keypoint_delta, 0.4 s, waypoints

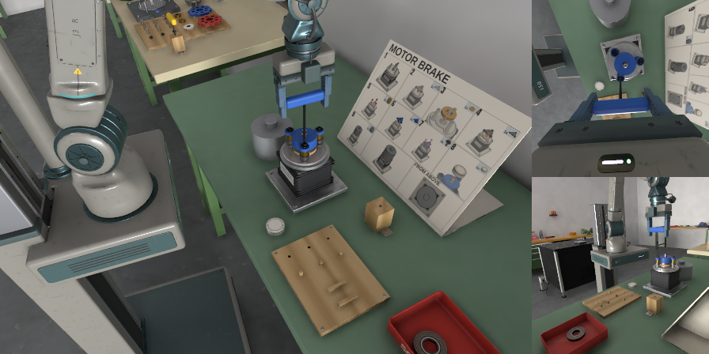R 42 463 683, -1 100 0, 95 0 32, 84. Base. Camera 737, -6 70 72, 100 8 0

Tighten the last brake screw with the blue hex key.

R500505500552501452449500548 B500500500
